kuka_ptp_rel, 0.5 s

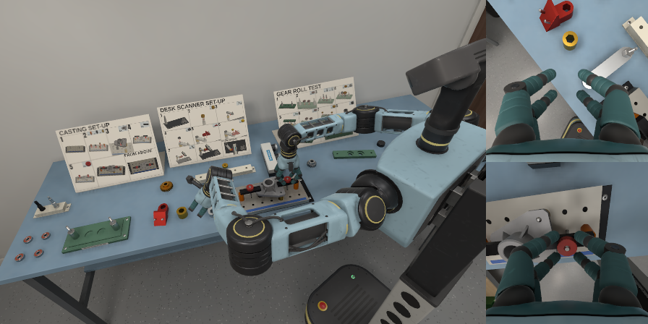R joints 74 -6 -82 71 -108 94 16, 441 107 943, 0 0 -100, -51 -86 0, 20, tips 19 -18 131, 19 18 131, -19 18 131, -19 -18 131. L joints -41 102 26 106 -113 56 -28, 518 468 982, 45 23 -86, 46 -89 0, 30, tips 18 23 131, 19 -23 131, -19 -23 132, -19 23 131. Torso joints 734. Base. Camera -106 648 1740, 63 -39 -67, -59 -81 -9

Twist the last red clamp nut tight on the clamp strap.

R: PTP_REL {A1 3.27, A2 0.06, A3 -3.85, A4 -0.70, A5 4.72, A6 -2.83, A7 -58.29}
R: GRIP(20.1)
